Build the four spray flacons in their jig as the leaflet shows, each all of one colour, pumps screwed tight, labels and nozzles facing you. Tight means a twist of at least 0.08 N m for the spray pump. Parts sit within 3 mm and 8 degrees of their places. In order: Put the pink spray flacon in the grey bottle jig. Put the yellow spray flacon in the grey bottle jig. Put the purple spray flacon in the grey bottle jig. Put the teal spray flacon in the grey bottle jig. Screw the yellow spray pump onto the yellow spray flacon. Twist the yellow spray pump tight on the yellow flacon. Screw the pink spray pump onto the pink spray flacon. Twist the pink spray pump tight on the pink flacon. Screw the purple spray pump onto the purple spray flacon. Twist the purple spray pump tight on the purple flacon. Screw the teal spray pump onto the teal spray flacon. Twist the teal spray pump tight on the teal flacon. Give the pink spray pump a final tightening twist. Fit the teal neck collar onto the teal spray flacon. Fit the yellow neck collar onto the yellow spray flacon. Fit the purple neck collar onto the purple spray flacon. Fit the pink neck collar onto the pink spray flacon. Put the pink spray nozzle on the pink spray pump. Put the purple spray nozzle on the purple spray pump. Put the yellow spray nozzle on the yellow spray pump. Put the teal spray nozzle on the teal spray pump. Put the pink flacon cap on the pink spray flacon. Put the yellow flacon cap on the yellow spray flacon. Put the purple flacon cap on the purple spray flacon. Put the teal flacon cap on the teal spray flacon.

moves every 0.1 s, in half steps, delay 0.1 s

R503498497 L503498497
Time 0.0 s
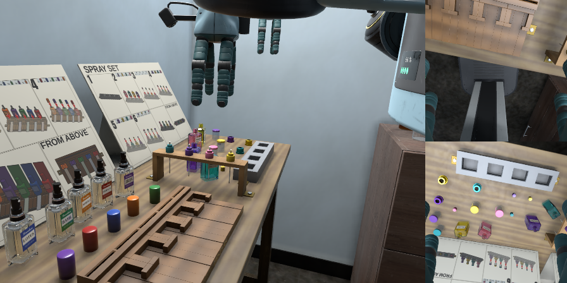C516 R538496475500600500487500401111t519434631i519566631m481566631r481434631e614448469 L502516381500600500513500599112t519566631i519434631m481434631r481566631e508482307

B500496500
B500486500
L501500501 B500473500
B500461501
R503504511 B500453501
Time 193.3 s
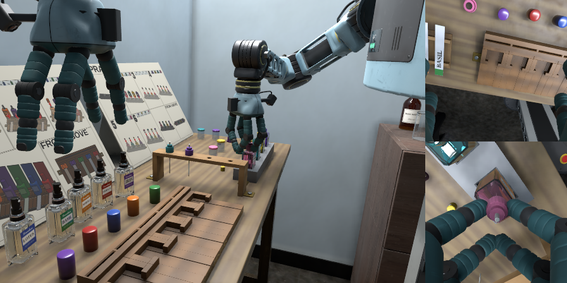C516 R522555440500600500555500417013t519487631i519516631m481505630r481494630e565511503 L464522340501600500513500599112t519566631i519434631m481434631r481566631e526476296

Rt500507498i499489496m500489495r500510495
Rt500499500i500501500m500500501r500499500
Rt500498500i500502500m500502500r500498500
Rt500496500i500504500m500504500r500496500
Rt500491500i500509500m500515500r500487500
Ri500509500
Rt500496500i500504500m500512500r500490500
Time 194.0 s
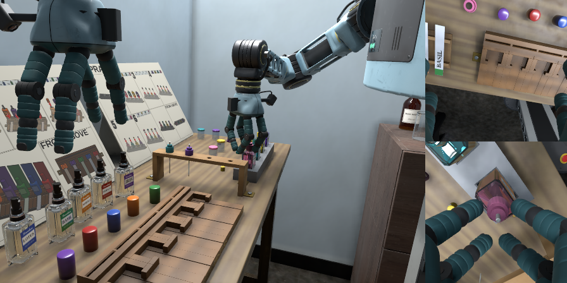C516 R522555440500600500555500417027t519480631i519522631m481513631r481486631e565511503 L464522340501600500513500599112t519566631i519434631m481434631r481566631e526476296

Ri500498500r500495500
Rt500501500
hold
Rr500499500
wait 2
R503498497
hold
R503498497
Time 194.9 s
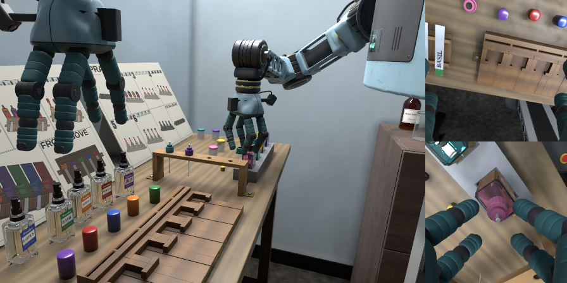C516 R522555440500600500555500417028t519478631i519522631m481522631r481478631e565511503 L464522340501600500513500599112t519566631i519434631m481434631r481566631e526476296

hold
hold
Rt500505500i500495500m500495500r500505500
hold
Rt500505500i500495500m500495500
Rt500505500i500495500m500495500r500505500
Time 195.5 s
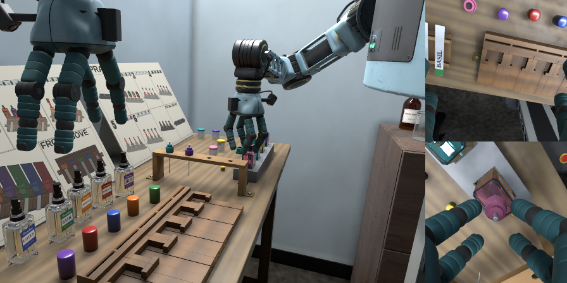C516 R522555439500600500555500417021t519481631i519519631m481519631r481481631e565511502 L464522340501600500513500599112t519566631i519434631m481434631r481566631e526476296

Rt500505500i500495500m500495500r500504500
Rt500501500i500495500m500495500r500504500
Rt500499500i500500499m500495500r500505500
Ri500500499m500495500
Rm500495500r500504500
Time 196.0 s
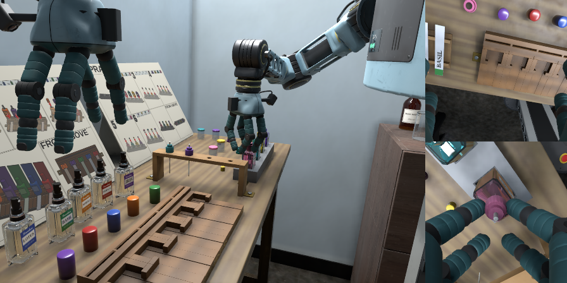C516 R522555439500600500555500417016t519484632i519516632m481512631r481487631e565511502 L464522340501600500513500599112t519566631i519434631m481434631r481566631e526476296

Rm500495500r500505500
Rm500495500
Rr500505500
Rt500506498i500492498m500492497r500507497
Rt500518493i500476489m500477486r500523487
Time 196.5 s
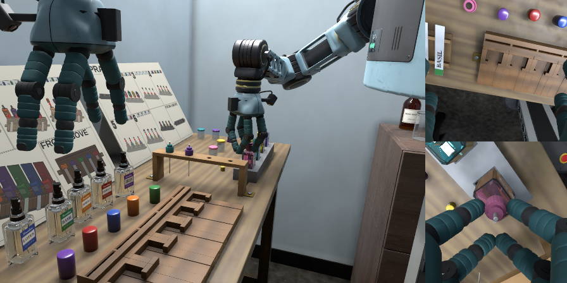C516 R522555439500600500555500417017t519483631i519517631m481506632r481493631e565511502 L464522340501600500513500599112t519566631i519434631m481434631r481566631e526476296

Rt500527486i500463477m500465472r500535474
Rt500528483i500460472m500462467r500537469
Rt500527484i500459471r500537469
hold
Ri500459470
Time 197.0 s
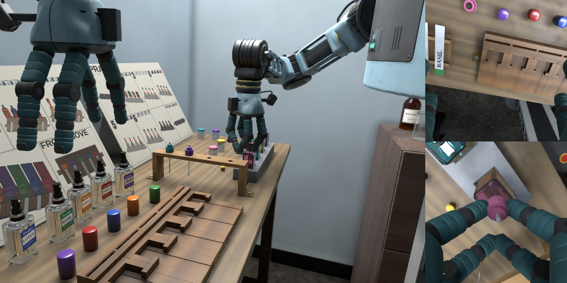C516 R522555439500600500555500417011t518488630i519515631m481504630r481495630e565511502 L464522340501600500513500599112t519566631i519434631m481434631r481566631e526476296

Rt500526485
hold
hold
R500498503501516501500
R499498504501528501500
R499498504500528500500
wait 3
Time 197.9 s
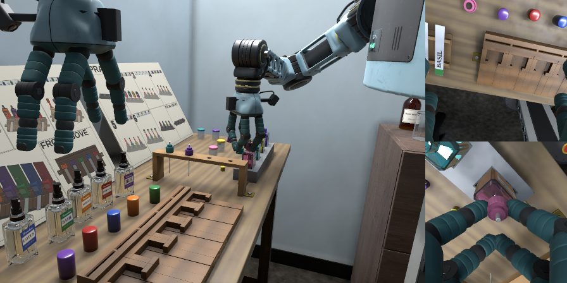C516 R522555440500600500544500410011t518488630i519515631m481504630r481495630e565512502 L464522340501600500513500599112t519566631i519434631m481434631r481566631e526476296

hold
R503498503500516500500
R502498504500528500500
R502498504500528500500
hold
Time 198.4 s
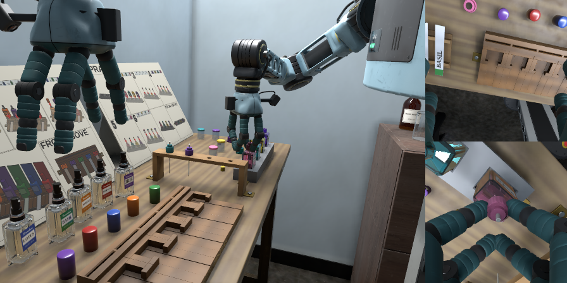C516 R522555440500600500535500406011t518488630i519515631m481504630r481495630e566512502 L464522340501600500513500599112t519566631i519434631m481434631r481566631e526476296

hold
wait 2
Rt501520490i500467480m500470478r500530479
Rt500507497i500487495m500489494r500511494
Rt500499500i500501500m500501500r500499500
Rt500497500i500503500m500503500r500497500
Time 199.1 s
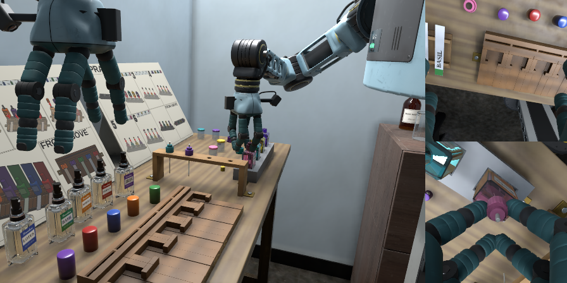C516 R522554440500600500531500405013t518486630i519515631m481505631r481494630e566512502 L464522340501600500513500599112t519566631i519434631m481434631r481566631e526476296

Rt500496500i500505500m500505500r500495500
Rt501490500i500509500m500515500r500487500
Ri500507500r500487500
Rt501495501i500502500m500511500
Rt500501501r500495500
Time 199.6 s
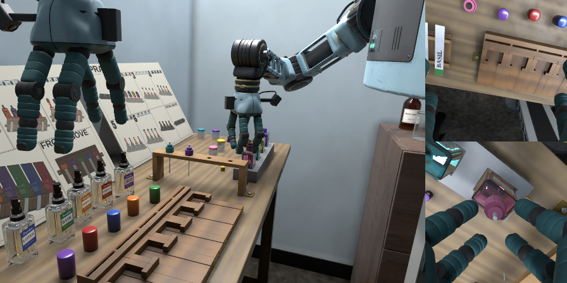C516 R522554440500600500530500405032t518476630i519524631m481518631r481481631e566512502 L464522340501600500513500599112t519566631i519434631m481434631r481566631e526476296

Ri500498500
Rt500502500
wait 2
R501488501t500499500m500501500r500499500
R501476501
R503456500e482480502
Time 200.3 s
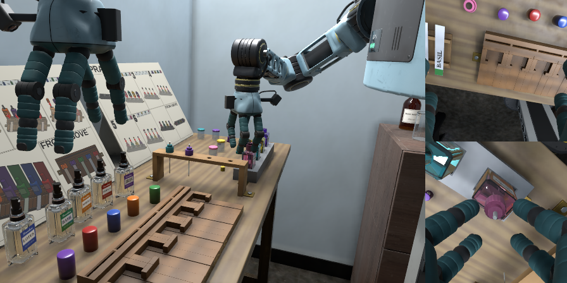C516 R522554441500600500530500405028t518478631i519522631m481522631r481478631e566512502 L464522340501600500513500599112t519566631i519434631m481434631r481566631e526476296

R501442499501494501500e472462507
R493442496500462500500e461444510
R479454494501424499500
R470472491501392499500
R466484490500376500500
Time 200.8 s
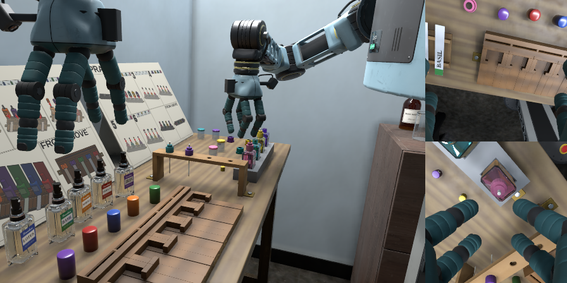C516 R520544440500600501553501415029t518477631i519522631m481522631r481478631e560505504 L464522340501600500513500599112t519566631i519434631m481434631r481566631e526476296

R466492490500370500500
R468494490499368501500
R467494489499368501500
R467496489499366501500
R467496489500366500500
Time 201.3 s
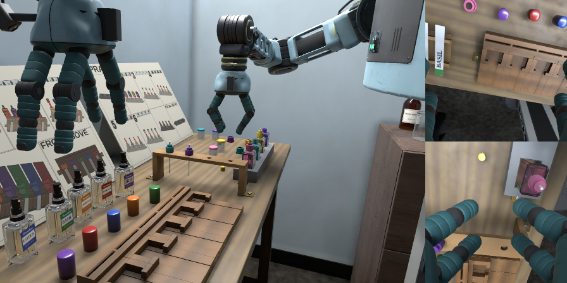C516 R513542438500600500600500491029t518477631i519522631m481522631r481478631e554501501 L464521340501600500513500599112t519566631i519434631m481434631r481566631e526477296

R466496490499366501500
R467496489499368501500
R468496490499368501500
R467496489500368503500
R466498490500366503500
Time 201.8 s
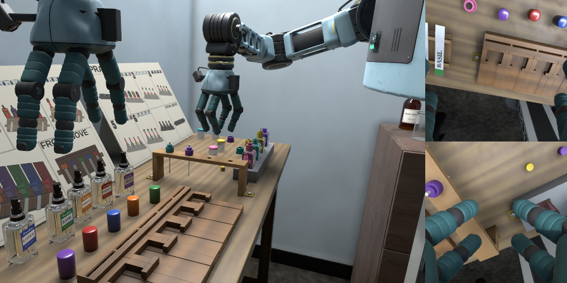C516 R505542435501600500565500576029t518477631i519522631m481522631r481478631e549497498 L464522340501600500513500599112t519566631i519434631m481434631r481566631e526477296

R466500490499366501500
R466500490499366501500
R466498490499368501500
R464496489499368501500
R466496490499368501500
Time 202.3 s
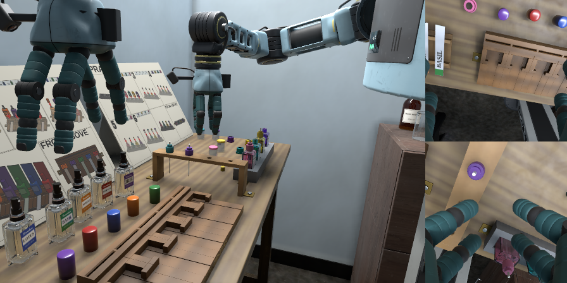C516 R498542433501600499477501597029t518477631i519522631m481522631r481478631e545494494 L464522340501600500513500599112t519566631i519434631m481434631r481566631e526477296

R467500489499368501500
R473512491500380503500
R479522494500396503500
R489528498500426500500
R496526499500454500500
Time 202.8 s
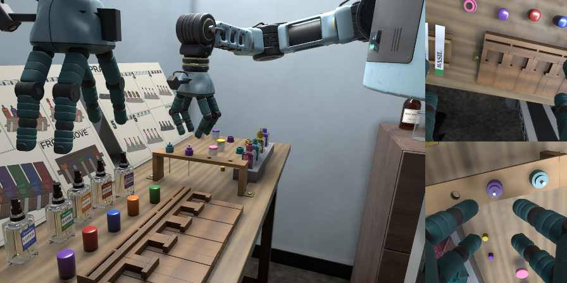C516 R491544431501600500411501546029t518477631i519522631m481522631r481478631e541491490 L464522340501600500513500599112t519566631i519434631m481434631r481566631e526477296

R501518501500478500500
R501508501
hold
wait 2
R503502500
R504506498
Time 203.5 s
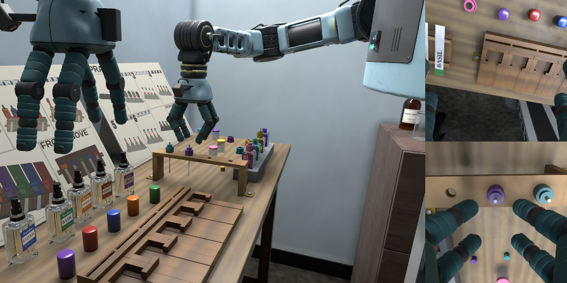C516 R491547431501600500406501533029t518477631i519522631m481522631r481478631e541492489 L464522340501600500513500599112t519566631i519434631m481434631r481566631e526477296

R504512498
R503518500
R501524501
R501526501
R501522501
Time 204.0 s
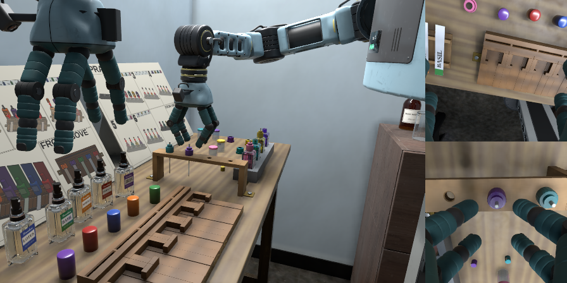C516 R491550431501600500406501533029t518477631i519522631m481522631r481478631e541493489 L464522340501600500513500599112t519566631i519434631m481434631r481566631e526477296

R501518501
hold
R503504500
hold
hold
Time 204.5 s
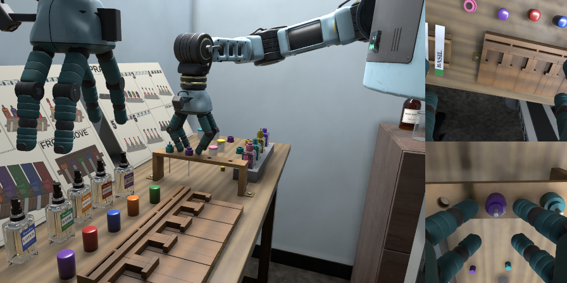C516 R491553431501600500406501533029t518477631i519522631m481522631r481478631e541495489 L464522340501600500513500599112t519566631i519434631m481434631r481566631e526477296

Rt500505500i500495500m500495500r500504500
hold
Rt500505500i500495500r500504500
Rt500505500i500495500m500495500r500504500
Rt500505500i500495500m500495500r500504500
Rt500505500i500495500r500504500
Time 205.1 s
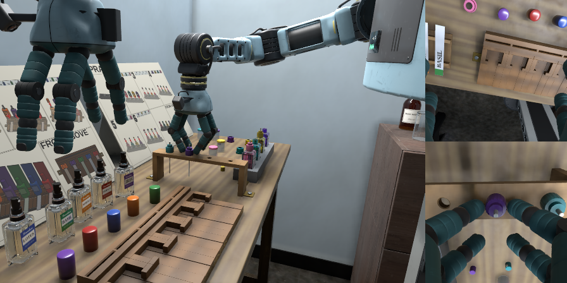C516 R491553431501600500406501533018t518483631i519517631m481517631r481482631e541495489 L464522340501600500513500599112t519566631i519434631m481434631r481566631e526477296

Rt500499500i500500499m500495501r500504501
Ri500500499m500495500r500504500
R501500501t500499499m500495500r500504500
Rm500494500r500505500
Rm500495500r500505500
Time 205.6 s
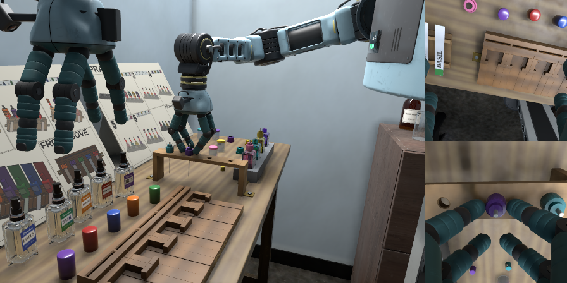C516 R491553431501600500406501533018t518483631i519517631m481510631r481488631e541495489 L464522340501600500513500599112t519566631i519434631m481434631r481566631e526477296

Rm500495500r500505500
Rr500505500
Rt500502499i500497499m500496498r500503498
Rt500506498i500490497m500490495r500509496
Rt500510496i500484494m500484491r500515492
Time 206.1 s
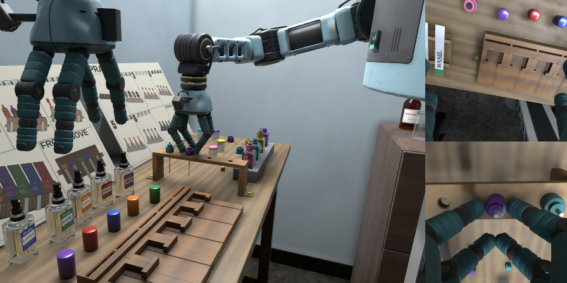C516 R491553431501600500406501533017t518483631i519517631m481506632r481492631e541495489 L464522340501600500513500599112t519566631i519434631m481434631r481566631e526477296

Rt500511496i500483493m500483490r500517491
hold
Rt500507498i500489496m500489494r500511495
Rt500503499i500494498m500493497r500506497
hold
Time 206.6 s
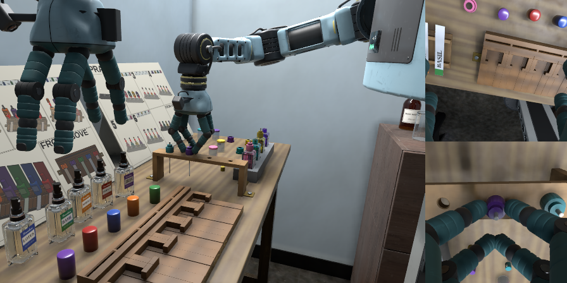C516 R491553431501600500406501533013t518485630i519515630m481504630r481493630e541495489 L464522340501600500513500599112t519566631i519434631m481434631r481566631e526477296

Rt500502500i500497499m500496499r500504499
Rt500501500i500499500m500499500r500501500
Rt500499500i500502500m500502500r500498500
Rt500497499i500504499m500504499r500496499
Rt500493500i500506500m500512500r500489500
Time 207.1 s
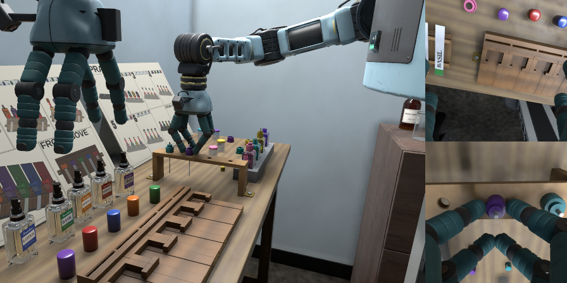C516 R491553431501600500406501533016t518484631i519516631m481506631r481492631e541495489 L464522340501600500513500599112t519566631i519434631m481434631r481566631e526477296

Rt500493500i500506500m500513500r500489500
Rt500498500i500502500m500511500
Rt500502500
Ri500499500m500503500
hold
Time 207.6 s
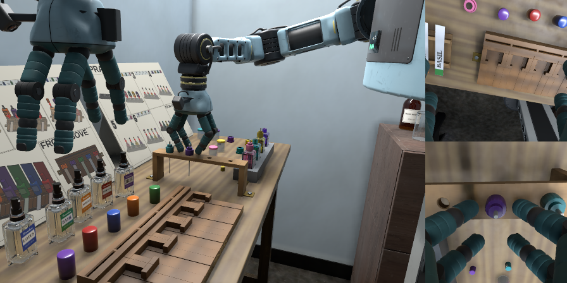C516 R491553431501600500406501533027t518478630i519522631m481519631r481480631e541495489 L464522340501600500513500599112t519566631i519434631m481434631r481566631e526477296

hold
R503502503
R504504504
hold
hold
hold
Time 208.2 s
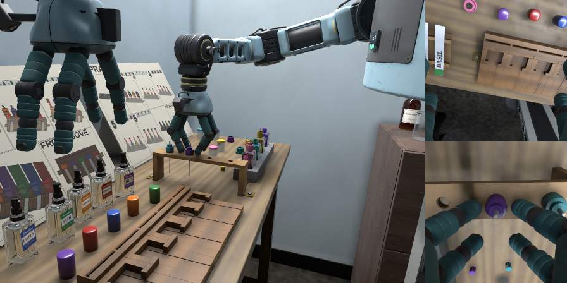C516 R491554431501600500406501533025t518480630i519521631m481520631r481480631e541495489 L464522340501600500513500599112t519566631i519434631m481434631r481566631e526477296

hold
Rt500503500i500496500m500495500r500504500
hold
Rt500503500i500496500r500504500
Rt500503500i500496500m500495500r500504500
Rt500503500i500496500m500495500r500504500
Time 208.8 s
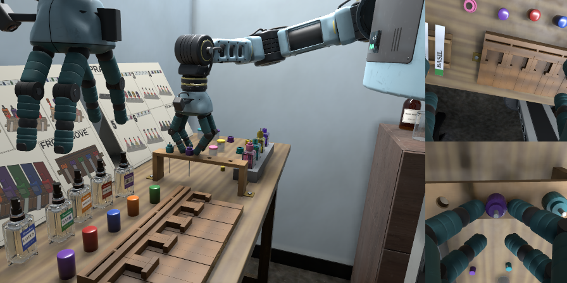C516 R491554431501600500406501533018t518483630i519517631m481516631r481483631e541495489 L464522340501600500513500599112t519566631i519434631m481434631r481566631e526477296

Rt500501500i500499500r500504500
Rt500498500i500501500m500495500r500504500
Rm500495500r500504500
Rm500495500r500504500
Rm500495500r500504500
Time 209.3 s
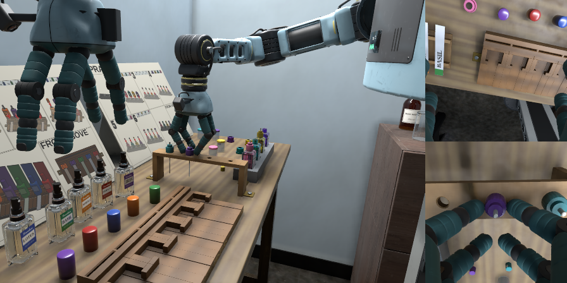C516 R491554431501600500406501533019t518482631i519517631m481509631r481489631e541495489 L464522340501600500513500599112t519566631i519434631m481434631r481566631e526477296

Rm500496500r500504500
Rt500499500r500504500
Rt500501500i500498499m500498499r500502499
Rt500505499i500491497m500491496r500508496
Rt500510497i500485495m500485492r500514493
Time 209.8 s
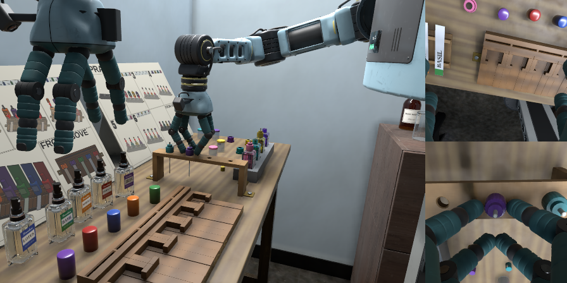C516 R491554431501600500406501533018t518482631i519516631m481506631r481492631e541495489 L464522340501600500513500599112t519566631i519434631m481434631r481566631e526477296

Rt500511496i500483493m500482490r500517491
Ri500485494
Ri500485494
hold
hold
R503494500
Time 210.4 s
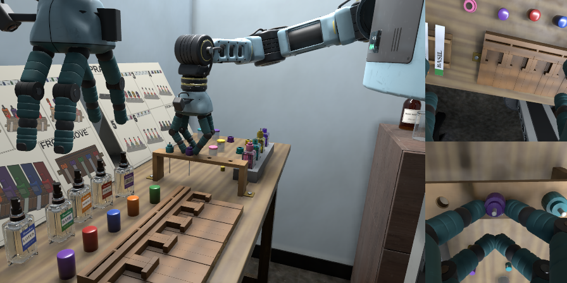C516 R491554431501600500406501533013t518485630i519514630m481504630r481493630e541495489 L464522340501600500513500599112t519566631i519434631m481434631r481566631e526477296

R501490501
R501482501
R501476501
R501468501
R501462501
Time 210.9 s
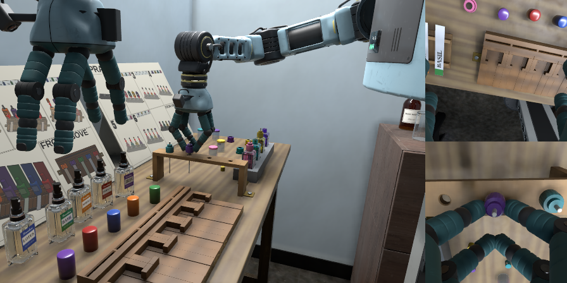C516 R491552431501600500406501533013t518485630i519514630m481504630r481493630e541494489 L464522340501600500513500599112t519566631i519434631m481434631r481566631e526477296

R501454501
R503448500
R503444500
R504442501
R510442507500498500500
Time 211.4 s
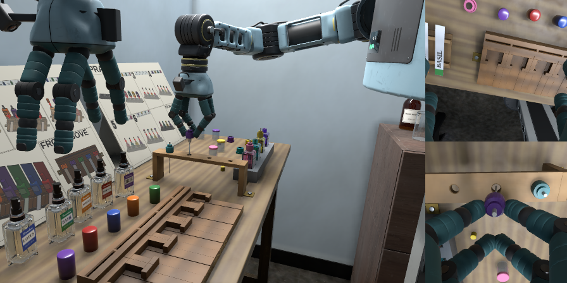C516 R491542431501600500406501533013t518485630i519514630m481504630r481493630e540490490 L464522340501600500513500599112t519566631i519434631m481434631r481566631e526477296

R516448518500496500500
R534460543500492500500
R552476567500490500500
R568488585500488500500
R577494593501486499500
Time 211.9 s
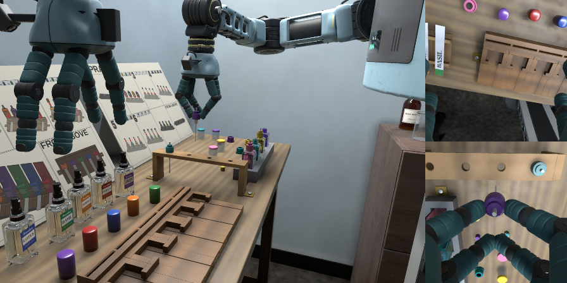C516 R495533436500600500405500530013t518485630i519514630m481504630r481493630e544487496 L464522340501600500513500599112t519566631i519434631m481434631r481566631e526477296

R577498596500486497500
R576498597500486497500
R577498599500486497500
R579498597501486499500
R577500596501484499500
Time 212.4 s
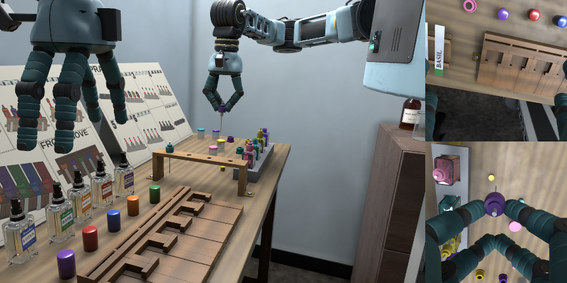C516 R510532456500600499402500520013t518485630i519513630m481504630r481493630e562485512 L464522340501600500513500599112t519566631i519434631m481434631r481566631e526477296

R576500595501484499500
R576500595501486499500
R576498595500486497500
R577498596500486497500
R577498596501486499500
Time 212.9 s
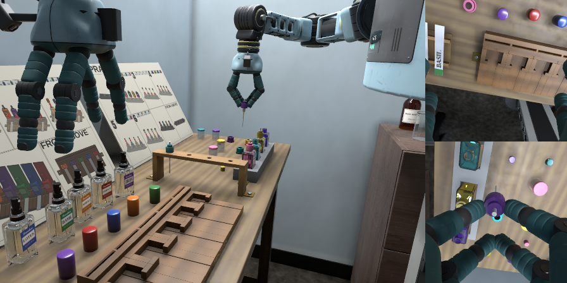C516 R526532475500600499401500510012t518485630i519513630m481504630r481493630e588479521 L464521340501600500513500599112t519566631i519434631m481434631r481566631e526477296

R579500595501486499500
R576502592501486499500
R562508574501488499500
R543514553501492499500
R522516529
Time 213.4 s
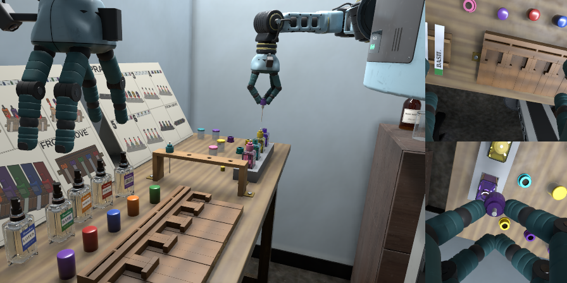C516 R541532494500600499400500500012t518485630i519513630m481504630r481493630e613471520 L464521340501600500513500599112t519566631i519434631m481434631r481566631e526477296

R510514512501498499500
R503508503
R503504500
hold
hold
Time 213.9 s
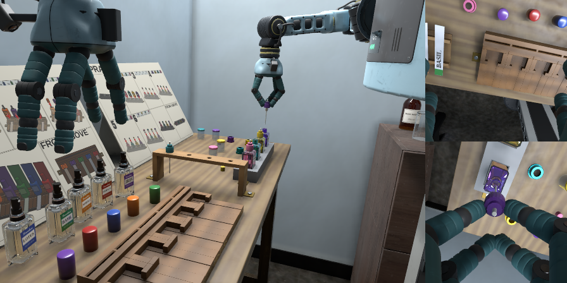C516 R544535497501600500400501498012t518485630i519513630m481504630r481493630e617469519 L464522340501600500513500599112t519566631i519434631m481434631r481566631e526477296

hold
R500502500
R500504503
R500512503
R500520503
R501528501
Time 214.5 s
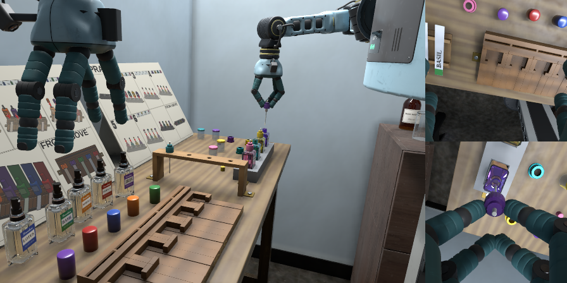C516 R544536498501600500400501498012t518485630i519513630m481504630r481493630e616469519 L464521340501600500513500599112t519566631i519434631m481434631r481566631e526477296

R501530501
R500532500
R501534499
R501536499
R501536499
